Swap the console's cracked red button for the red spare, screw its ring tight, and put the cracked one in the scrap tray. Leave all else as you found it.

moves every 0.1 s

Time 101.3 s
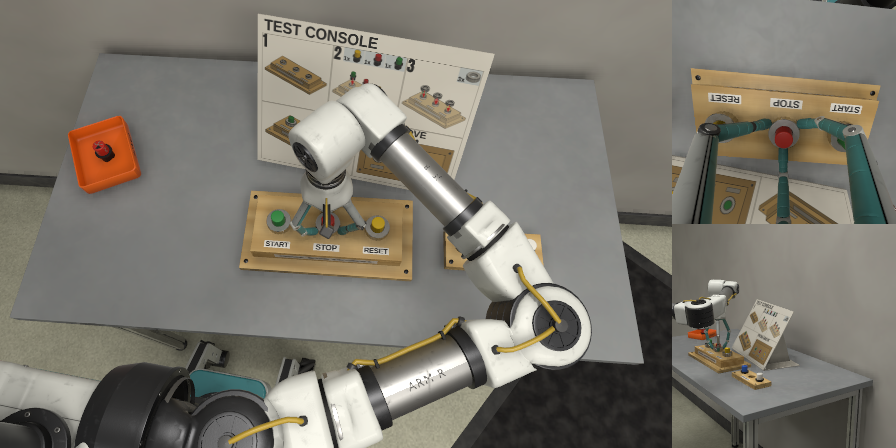C568 R496703332499600500412499548043t500472698i524515699m475513699e562645274

R498499500500465499500t500498500i501500500m499501500
R498499500500450500500t500494500i505502500m495503500
R499499500500438500500t500492501i507502500m495504500e501499497
R499499499500432500500t500495501
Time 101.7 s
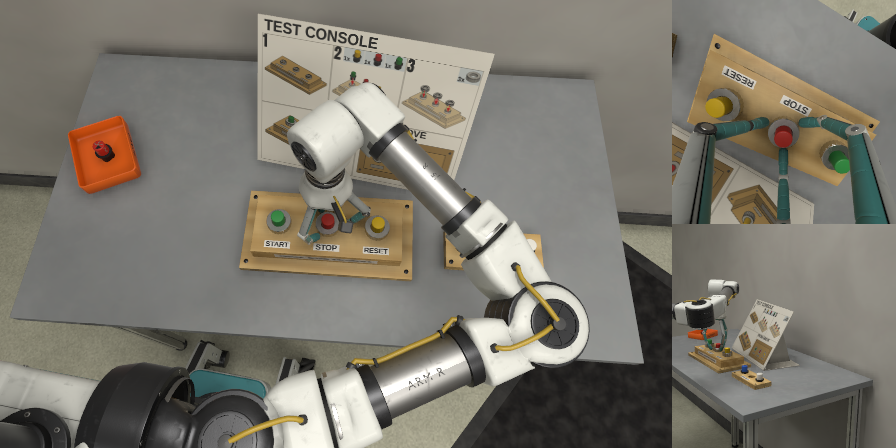C568 R496703332500600500400500504055t500466699i528517699m470516699e561646274

R499498499500428500500
R499499499500427500500
R499499499500427500500
R499499499500427500500
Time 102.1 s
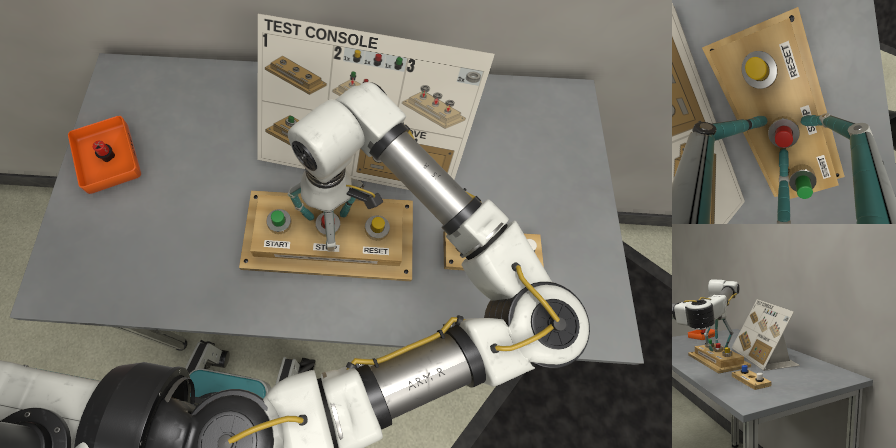C568 R496703332500600500426500433059t500464699i531518699m469518699e561646274

R499498499500427500500e502500496
R499498499500427500500
R499499499501427500500
R499499499501426500500
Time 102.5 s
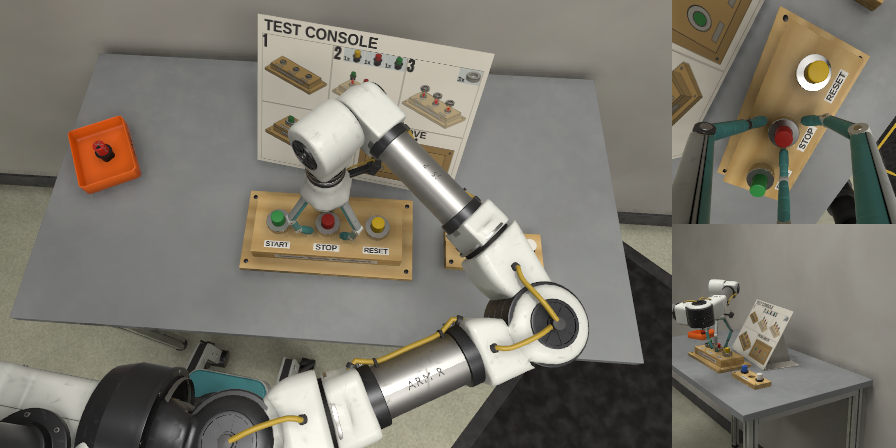C568 R496703332500600500495499400059t500464699i531518699m469518699e561646274

R499499499501426500500
R498499499500426500500e501500498
R498499499500427500500
R498499500500427500500
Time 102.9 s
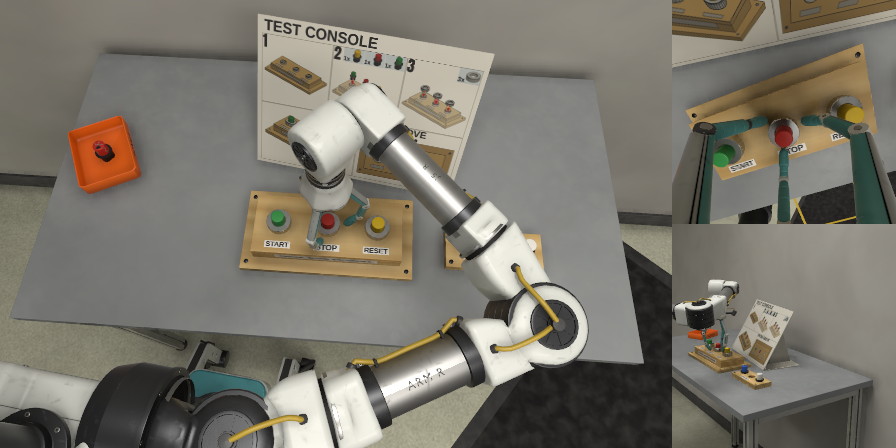C568 R496704332500600500567500426059t500464699i531518699m469518699e561646274

R499498500500427500500
R499498499500427500500
R499499499500427500500e501500497
R499499499500427500500
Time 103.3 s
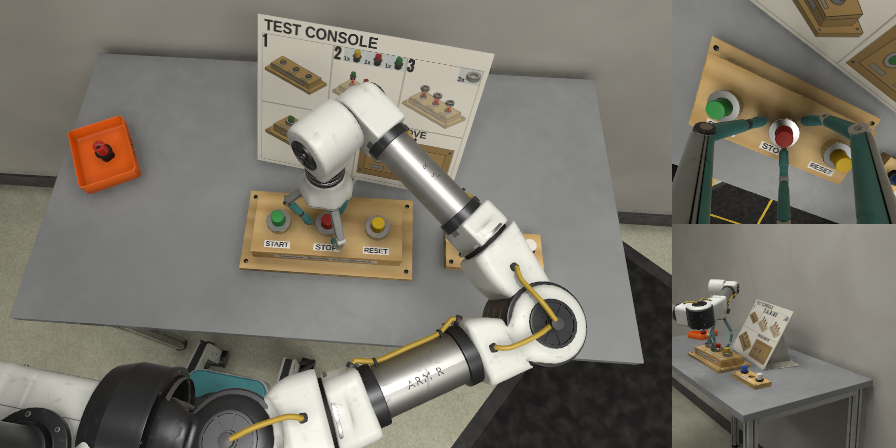C568 R496703332500600500600500495059t500464699i531518699m469518699e561647274

R499499499500426500500
R499499499500426500500
R499499499500426500500
R499499499500427500500e501500497
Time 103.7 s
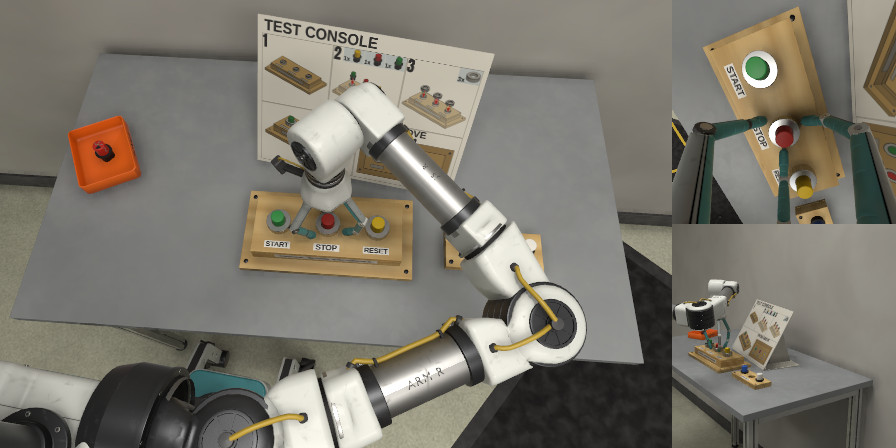C568 R496703332500600500574500567059t500464699i531518699m469518699e561647274

R499499499500427500500
R499498500500427500500
R498499499500428500500
R498499500500433500500
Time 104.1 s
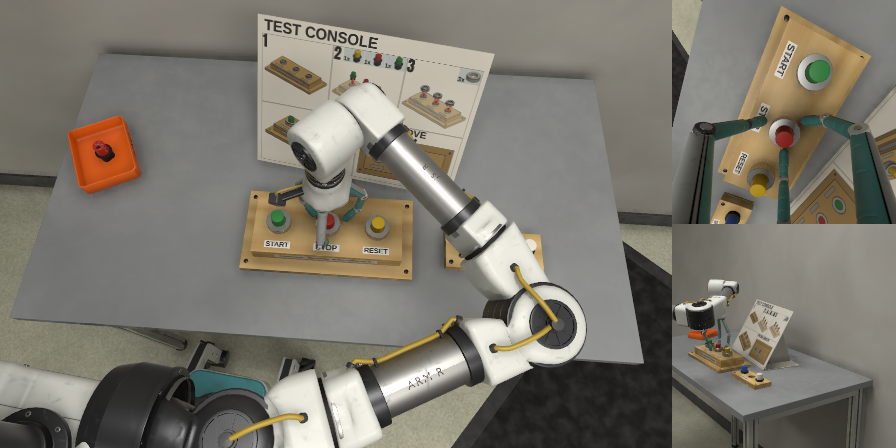C568 R496703332500600500515500599059t500464699i531518699m469518699e561647274

R498499499500441500500
R499498500500459500500
hold
hold
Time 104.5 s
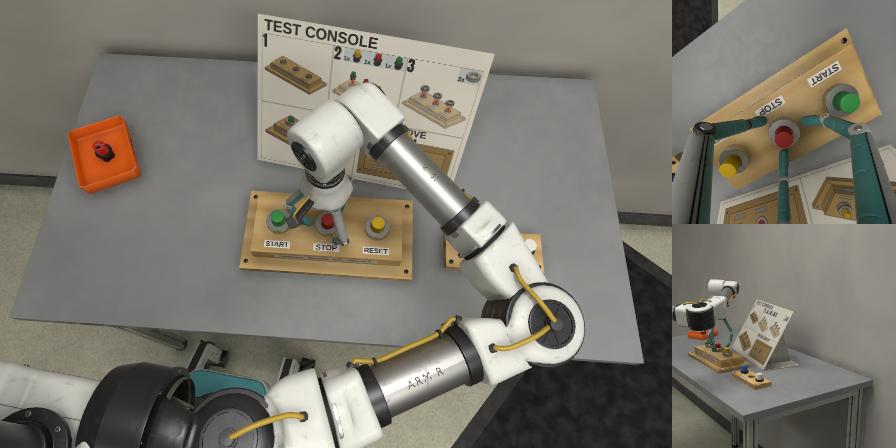C568 R496703332500600500456500590059t500464699i531518699m469518699e561648275

R499499499
hold
hold
R498499499500501500500t500502500i498499500m502499500
R498499499500503500500t500508500i494496500m507496500
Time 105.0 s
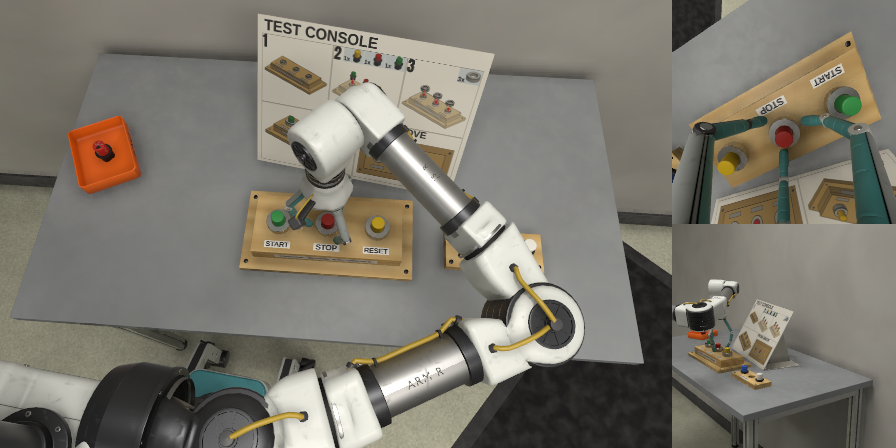C568 R496703332500600500453500588059t500465699i531518699m469518699e561648275

R498499499500505500500t500511500i490494500m510495500
R499499499500509500500t500503500i496498500m504498500e502497495
R499499499500521500500t500513496i483490495m517490495
R499499499500535500500t500526491i468482487m533480486
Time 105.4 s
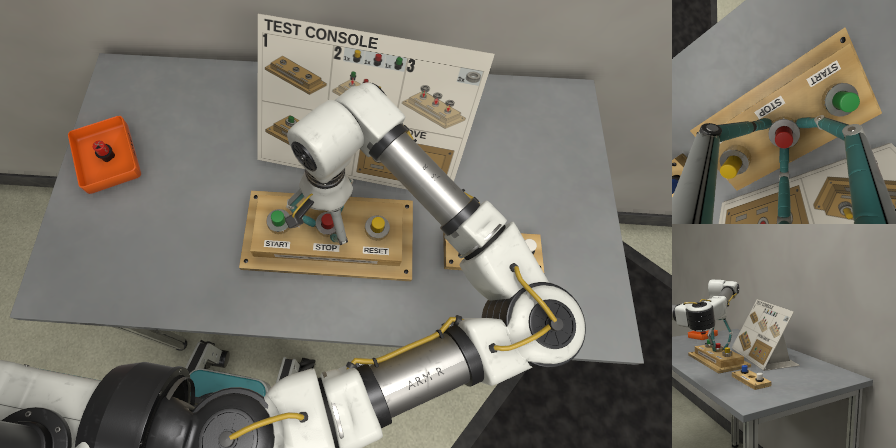C568 R496704332500600500462500592042t500473699i524513699m476515699e561648274

R499498499500551500500t500534487i457476480m543474479
R499498499500562500500
R498498499500569500500
R499498500500572499500m541474480e501498498
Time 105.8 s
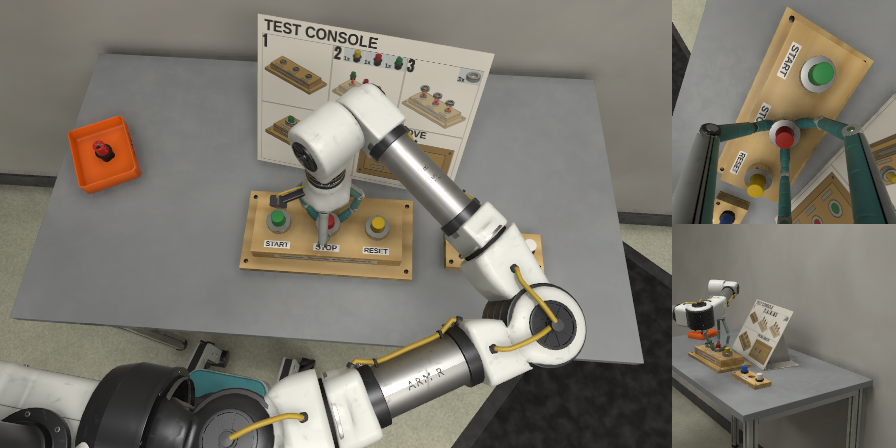C568 R496704331500600500520500598039t500475698i523513698m478515698e561648274

R499498500500573499500
R499498500500573500500
R499498499500573500500
R499498499500574500500
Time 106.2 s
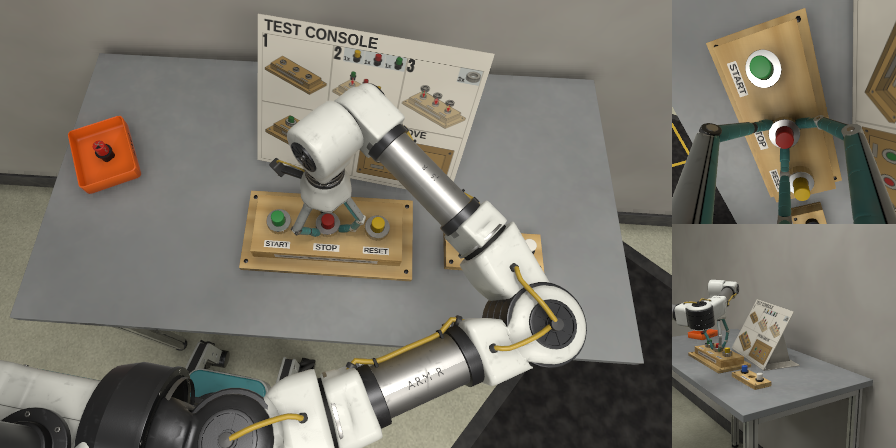C568 R496704332500600500583500556039t500475698i523512698m478514699e561647274

R499498499500574500500t500532489i457478480e500497498
R499498499500574500500
R499498499500573500500
R499498499500573500500
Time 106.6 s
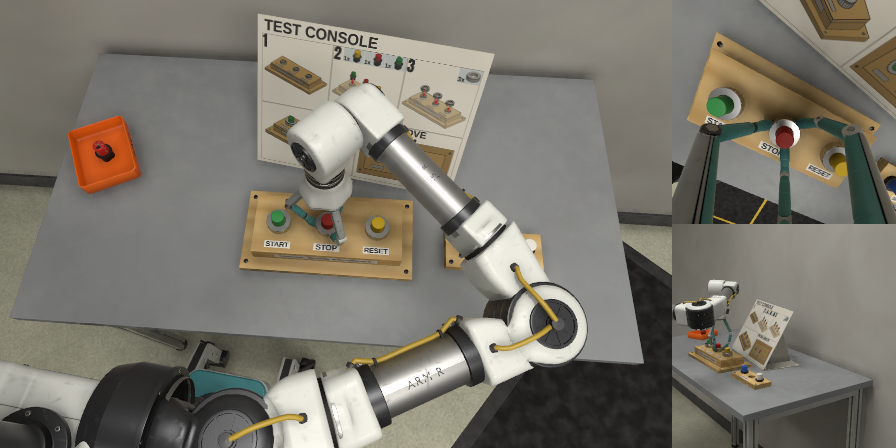C568 R496704332500600500598500481039t500475698i523513698m478514699e561647274

R499498499500573500500
R499498499500574500500e501498497
R499498498500574500500
R499498498500574500500
